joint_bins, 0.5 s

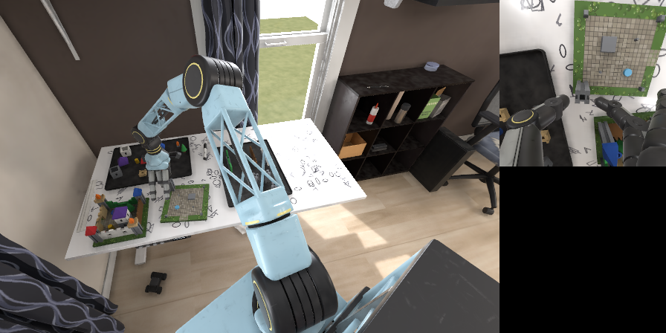R joints 17 55 30 86 -34 49 -120, 813 27 100, -2 -2 -100, -83 56 1, 46, tips 0 -36 176, 30 125 157, 0 33 178, -30 125 157. Torso joints 480. Base. Camera 4 154 923, 55 -43 -72, -62 -79 0

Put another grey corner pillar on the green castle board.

136 121 129 138 129 126 124 77 128 128 128 128 128 128 128 128 128 128 128 128 128 128 128 128
